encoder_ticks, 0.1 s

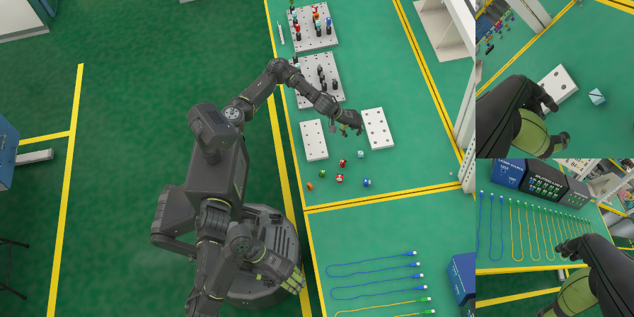R joints 144 81 -87 116 -88 115 -131, 318 -402 331, 0 0 -100, 94 -34 0, 96, tips 15 -12 123, 21 106 124, 4 106 125, -13 107 122, -28 104 102. L joints 80 64 -74 116 57 -80 62, 498 288 83, 0 0 -100, -98 -18 0, 20, tips 15 -23 124, 15 -71 126, 6 -43 74, -10 -40 66, -21 -39 60. Torso joints 279. Camera 519 -871 1750, -24 51 -83, 97 15 -19
3687,2973,1063,3366,1046,3356,556,96,15,-12,123,21,106,124,4,106,125,-13,107,122,-28,104,102,2963,2778,1205,3362,2700,1137,2749,20,15,-23,124,15,-71,126,6,-43,74,-10,-40,66,-21,-39,60,279

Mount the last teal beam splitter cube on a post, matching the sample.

3687,2972,1063,3365,1046,3356,556,96,15,-12,123,21,106,124,4,106,125,-13,107,122,-28,104,102,2959,2682,1193,3313,2659,1116,2781,20,15,-22,124,15,-71,126,6,-44,74,-10,-40,66,-21,-39,60,279
